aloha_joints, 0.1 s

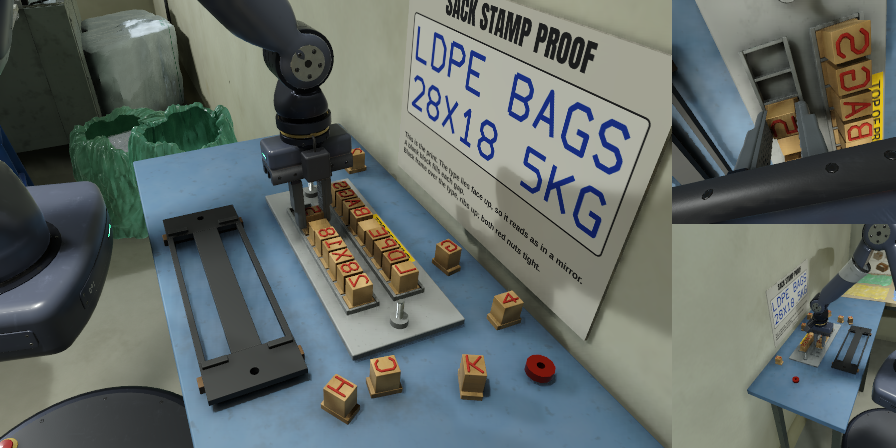R joints -8 38 101 -5 39 -91, 463 44 42, 4 -4 -100, 98 20 3, 25. Torso joints 480. Camera 387 -552 460, 15 80 -59, 98 -18 -1
[-0.134, 0.665, 1.769, -0.079, 0.674, -1.580, 0.23, 0.480]

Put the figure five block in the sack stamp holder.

[-0.106, 0.683, 1.743, -0.003, 0.710, -1.667, 0.36, 0.480]
